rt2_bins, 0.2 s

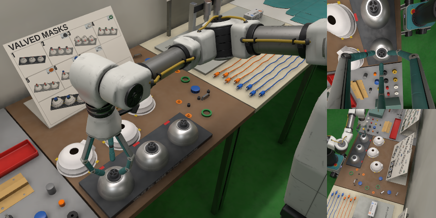R 436 161 97, 1 0 -100, -77 64 0, 43, tips 0 -29 199, 24 14 199, -24 13 199. Base. Camera 11 396 719, 53 -53 -67, -71 -71 0

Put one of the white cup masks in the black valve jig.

0 152 130 131 128 128 112 149 128 119 128 136 133 128 120 133 128 128 128 128
